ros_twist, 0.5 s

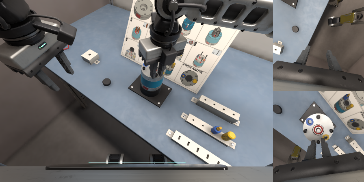R 373 -65 147, 0 -1 -100, 37 -93 0, 17. L 313 199 195, 0 0 -100, -93 36 0, 50. Base. Head 0 57. Camera 110 0 447, 54 0 -84, 0 -100 0

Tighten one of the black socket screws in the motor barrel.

right_twist: {linear: {x: 0.000, y: 0.000, z: 0.000}, angular: {x: 0.00, y: 0.00, z: 1.16}}
right_gripper: {position: 0.017}
left_twist: {linear: {x: 0.000, y: 0.000, z: 0.000}, angular: {x: 0.00, y: 0.00, z: 0.00}}
left_gripper: {position: 0.050}
cmd_vel: {linear: {x: 0.000, y: 0.000}, angular: {z: 0.000}}
head: {pan: 0.00, tilt: 0.00}
